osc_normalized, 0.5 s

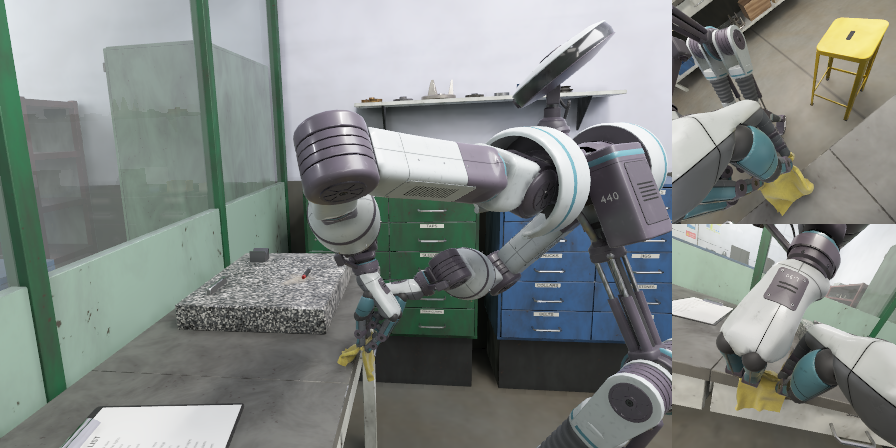R 342 391 898, 12 41 -90, 78 53 34, 0, tips 22 49 153, 26 69 155, 9 56 78. L 301 444 902, 24 28 -93, 77 52 36, 0, tips 22 -47 153, 25 -67 154, 9 -56 79. Camera -533 1104 1401, 80 -56 -19, -58 -81 -4

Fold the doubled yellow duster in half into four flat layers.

[-0.031, -0.034, -0.148, -0.137, 0.117, 0.083, 0.99, 0.000, 0.000, 0.000, 0.000, 0.000, 0.000, 0.000, 0.000, 0.000, -0.045, -0.041, -0.165, -0.135, 0.122, 0.080, 0.99, 0.000, 0.000, 0.000, 0.000, 0.000, 0.000, 0.000, 0.000, 0.000]
